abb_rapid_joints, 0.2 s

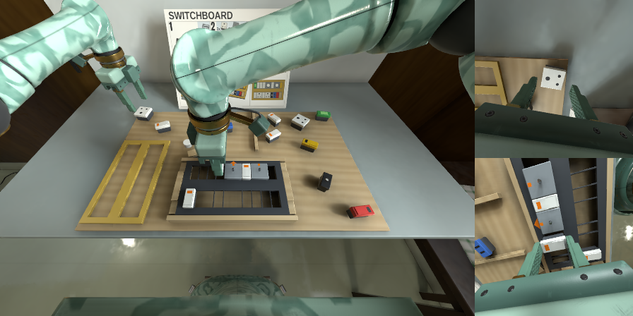R joints 130 4 -105 103 136 -87 28, 428 44 886, 0 -1 -100, -100 0 0, 44. L joints 107 35 -83 52 125 -117 -44, 680 336 874, 1 0 -100, 98 -19 1, 60. Torso joints 177. Base. Head 0 54. Camera 216 0 1197, 58 0 -81, 0 -100 0
T_ROB_R: MoveAbsJ [129.9,3.8,-105.0,102.7,136.2,-87.1,28.3], vmax, fine, tool0;
T_ROB_R: g_MoveTo 43.9;
T_ROB_L: MoveAbsJ [106.8,34.5,-83.3,52.2,125.2,-116.9,-44.3], vmax, fine, tool0;
T_ROB_L: g_MoveTo 59.9;
Set_torso [176.6];
Set_base [0.0,0.0,0.0];
Set_head [0.0,54.4];

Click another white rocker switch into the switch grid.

T_ROB_R: MoveAbsJ [129.5,3.6,-105.3,103.0,135.5,-86.6,28.6], vmax, fine, tool0;
T_ROB_R: g_MoveTo 34.9;
T_ROB_L: MoveAbsJ [106.1,34.7,-83.4,52.4,124.5,-115.9,-43.8], vmax, fine, tool0;
Set_base [0.0,0.1,0.0];
